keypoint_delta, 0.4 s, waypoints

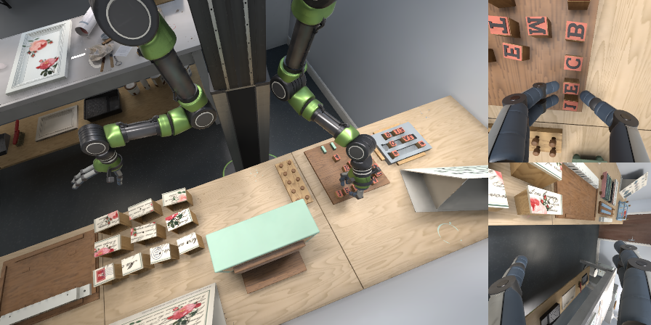R -625 717 306, -67 65 -36, -57 -76 -31, 126, tips 0 -75 146, 12 74 147, -12 74 147. L 349 886 312, -1 100 3, 31 3 -95, 31, tips 0 25 145, 12 -24 147, -12 -24 146. Base. Camera 1799, -9 89 45, 100 10 0

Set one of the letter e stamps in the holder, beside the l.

Ri500500500m500500500 L502523498499501502498500501t500500500i500500500m500501500 B500500500
